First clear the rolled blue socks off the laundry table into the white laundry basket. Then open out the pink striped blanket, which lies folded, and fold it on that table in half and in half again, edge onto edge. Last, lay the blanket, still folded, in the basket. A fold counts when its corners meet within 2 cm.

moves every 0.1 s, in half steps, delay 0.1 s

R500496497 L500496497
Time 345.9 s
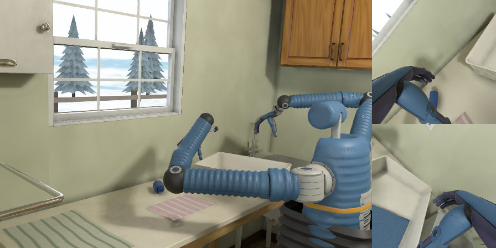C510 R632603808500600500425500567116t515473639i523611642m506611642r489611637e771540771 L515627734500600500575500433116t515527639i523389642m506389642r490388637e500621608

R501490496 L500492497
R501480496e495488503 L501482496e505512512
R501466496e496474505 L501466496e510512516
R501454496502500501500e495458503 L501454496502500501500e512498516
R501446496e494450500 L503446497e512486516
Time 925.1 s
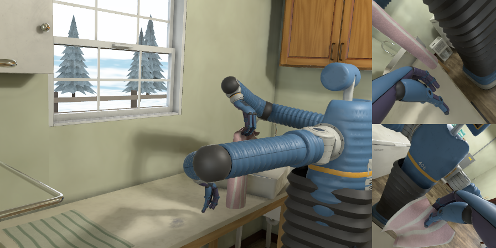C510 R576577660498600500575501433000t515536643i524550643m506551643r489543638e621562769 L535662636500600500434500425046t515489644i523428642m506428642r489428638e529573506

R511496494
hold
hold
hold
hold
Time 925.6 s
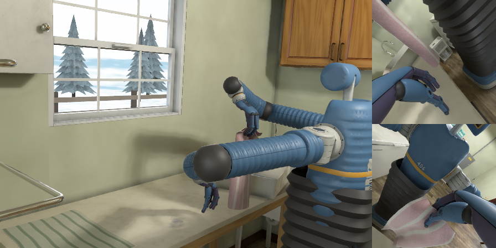C510 R578577658498600500575501433000t515536643i524550643m506551643r489543638e621562768 L535662636500600500434500425046t515489644i523428642m506428642r489428638e529573506

hold
hold
hold
hold
hold
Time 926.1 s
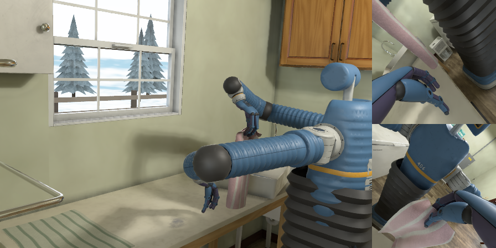C510 R578577658498600500575501433000t515536643i524550643m506551643r489543638e621562768 L535662636500600500434500425046t515489644i523428642m506428642r489428638e529573506

hold
hold
hold
hold
hold
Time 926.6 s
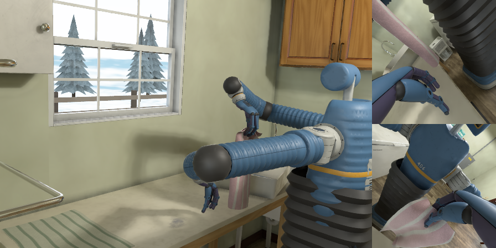C510 R578577658498600500575501433000t515536643i524550643m506551643r489543638e621562768 L535662636500600500434500425046t515489644i523428642m506428642r489428638e529573506

hold
hold
hold
hold
hold
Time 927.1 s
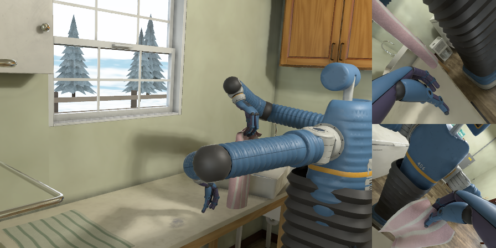C510 R578577658498600500575501433000t515536643i524550643m506551643r489543638e621562768 L535662636500600500434500425046t515489644i523428642m506428642r489428638e529573506

hold
hold
hold
hold
hold
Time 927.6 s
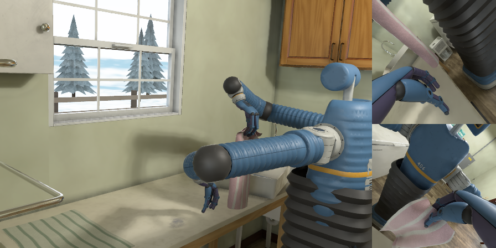C510 R578577658498600500575501433000t515536643i524550643m506551643r489543638e621562768 L535662636500600500434500425046t515489644i523428642m506428642r489428638e529573506

hold
hold
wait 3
R513502485e491496489
R520506467e488494487
R523510459
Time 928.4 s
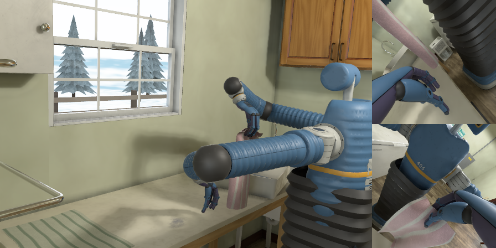C510 R579578656498600500575501433000t515536643i524550643m506551643r489543638e620562768 L535662636500600500434500425046t515489644i523428642m506428642r489428638e529573506

R523514462
R516530472
R510548485
R507564492e494536498
R504572498
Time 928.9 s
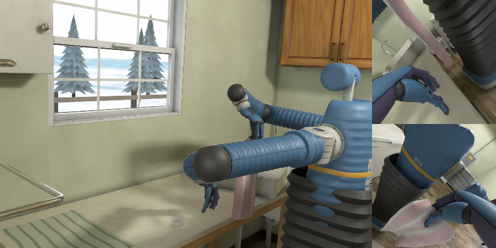C510 R582587649498600500575501433000t515536643i524550643m506551643r489543638e618565765 L535662636500600500434500425046t515489644i523428642m506428642r489428638e529573506

R503574500
R501576498
R500576500e500544497
R500572503
R497558513
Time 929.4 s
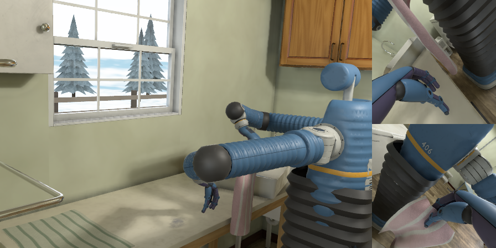C510 R581608649499600500575501433000t515536643i524550643m506551643r489543638e618577766 L535662636500600500434500425046t515489644i523428642m506428642r489428638e529573506

R492542525498500499500
R486520535497500497500
R482504540497500497500
R482494542497500497500e514502515
R482492542497500497500
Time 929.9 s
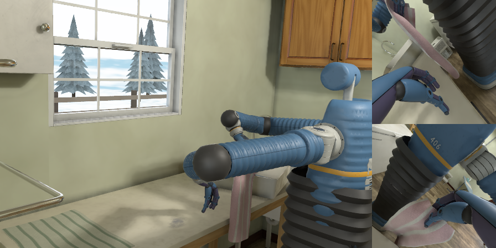C510 R578615656501600498575498433000t515536643i524550643m506551643r489543638e622584770 L535662636500600500434500425046t515489644i523428642m506428642r489428638e529572506

R480494541
R480494541500500497500
R477494541498500496500
R473494540495500496500e503502503
R466494539497500497500
